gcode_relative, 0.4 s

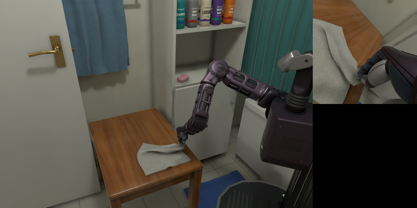R 477 -37 574, 2 -2 -100, 77 -64 3, 0, tips 13 28 103, 17 36 103, 3 41 105, -10 38 103, -23 40 92. Camera 239 829 1299, 34 -80 -49, -92 -38 -2

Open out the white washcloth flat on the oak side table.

G91 G1 X-10.0 Y3.3 Z-12.7 A0.1 B-0.5 C-0.1 S0.3
